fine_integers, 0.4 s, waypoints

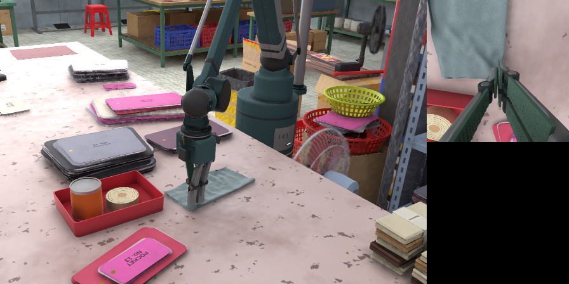R 509 -729 790, 0 0 -100, 99 16 0, 0. Camera 1521 -1387 1515, -74 53 -41, 57 82 3
50868,-72882,79024,-20341,-23890,6,0

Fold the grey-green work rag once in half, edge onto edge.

50719,-67743,84686,-20344,-23897,7,6624
